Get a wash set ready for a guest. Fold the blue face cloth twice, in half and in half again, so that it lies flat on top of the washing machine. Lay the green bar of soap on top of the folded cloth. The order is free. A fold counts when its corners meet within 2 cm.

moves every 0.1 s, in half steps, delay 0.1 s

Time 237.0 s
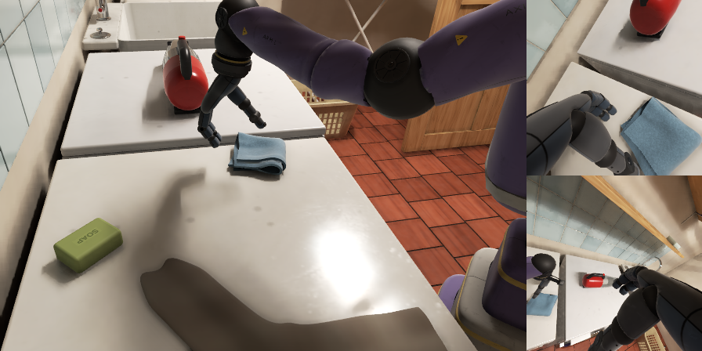C534 R541494455501600500415501552083t517489604i526592607m507592607e616464494 L489591420542590488589457489076t517505606i526414606m507414606e544543368

L439480423487528523500
L439484423487528523500
L440490421489526524500
L440494421489524524500
L440500421489524524500
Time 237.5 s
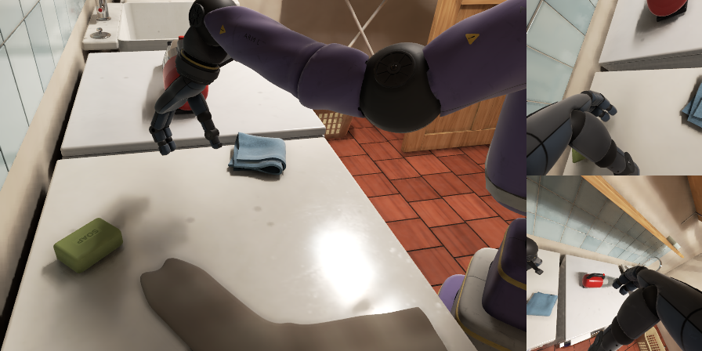C534 R541494455501600500415501552083t517489604i526592607m507592607e616464494 L471588398517594470592474470075t517505606i526414606m507414606e541541354

L442504421491524524500
L442510421493524526500
L442512421493524526500e498494456
L441520423493522526500e500494464
L445524427495520526500e501498474
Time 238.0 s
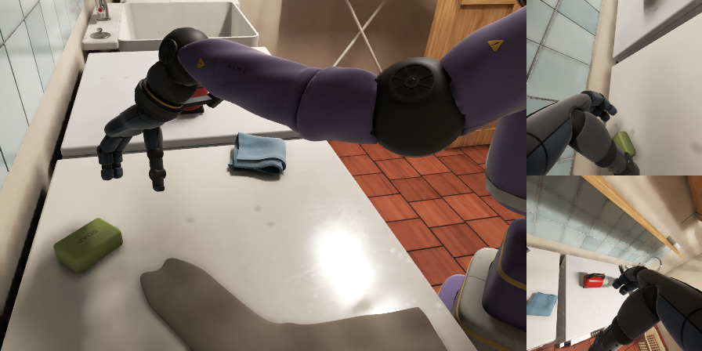C534 R541494454501600500415501552083t517489604i526592607m507592607e616464494 L455590378491592462588489453075t517505606i526414606m507414606e541541343

L457526440495518522500
L468520455497512516500
L485512477500506510500
hold
hold
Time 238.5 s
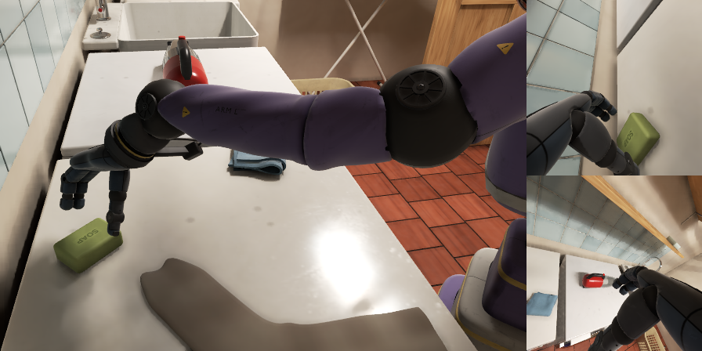C534 R541494454501600500415501552083t517489604i526592607m507592607e616464494 L445596366474588461583500444075t517505606i526414606m507414606e541541339

hold
L504496500
hold
L506496502
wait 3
L502502498t500498500i500503500m500502500
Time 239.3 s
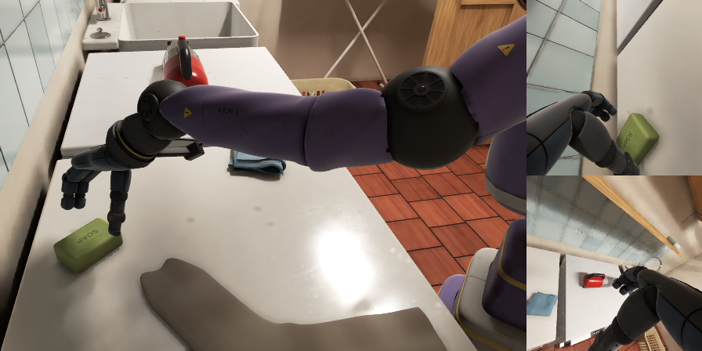C534 R541494455501600500415501552083t517489604i526592607m507592607e616464494 L446596366474588461583500444075t517505606i526414606m507414606e542541339

L500508494t500489502i500509501m500505501
L498516492500498500500t500497500i500504500m500502500
L496522492t500488501i500510500m500505500
L498526492t500504499i500498500m500498500
L500526494498500500500t500501499i500503500m500503500
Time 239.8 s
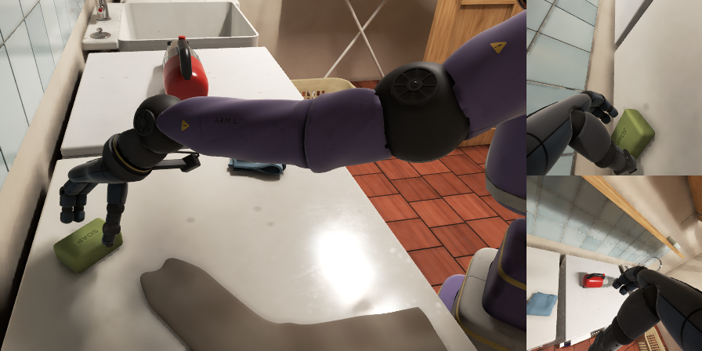C534 R541494455501600500415501552083t517489604i526592607m507592607e616464494 L444602364474588461583500445059t517496607i526421607m507421607e541541343

L500520496
L502514498
L504506498t500498500
Lt500495500i500505500m500502500
Lt500498500i500501500m500501500
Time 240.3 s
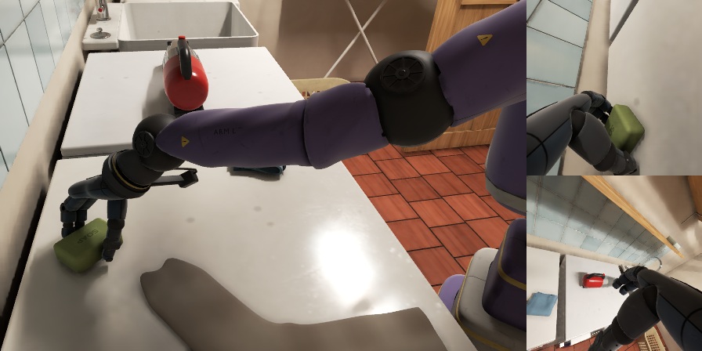C534 R541494455501600500415501552083t517489604i526592607m507592607e616464494 L444607364474588460583499445059t517498606i526423607m507423607e540541348

Lt500495500i500505500m500503500
Lt500498500m500504500
Lt500498500i500505500m500505500
Lt500501500i500501500m500500499
Lt500488499i500508498m500503499
Lt501475497i500515497m500508499
Lt502468494i500521495m500511498
Lt502470494
Lt502468493i500523494m500514498
Lt502469493
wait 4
L506492500
hold
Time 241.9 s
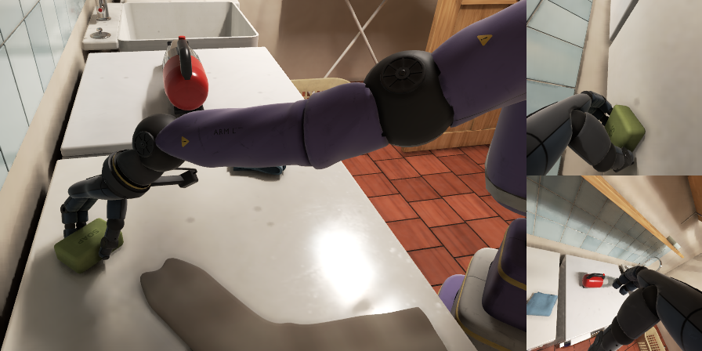C534 R541494455501600500415501552083t517489604i526592607m507592607e616464494 L444607364474588460583499445048t517492606i526428606m507428606e541541348

hold
hold
L510474506502500500500
L517452515
L533444530502504502500
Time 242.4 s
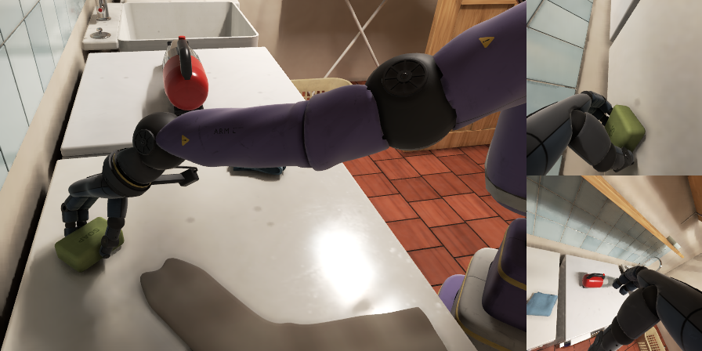C534 R541494455501600500415501552083t517489604i526592607m507592607e616464494 L444605364474588461583500445048t517492606i526428606m507428606e541541345

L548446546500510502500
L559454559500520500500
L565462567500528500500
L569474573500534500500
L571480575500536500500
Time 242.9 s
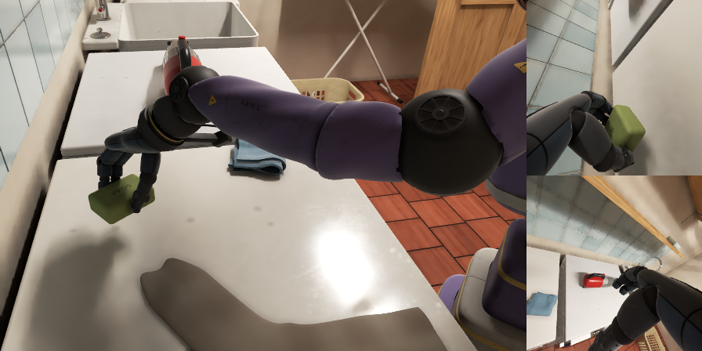C534 R541494455501600500415501552083t517489604i526592607m507592607e616464494 L456593377468588465575501434048t517492606i526428606m507428606e545544332

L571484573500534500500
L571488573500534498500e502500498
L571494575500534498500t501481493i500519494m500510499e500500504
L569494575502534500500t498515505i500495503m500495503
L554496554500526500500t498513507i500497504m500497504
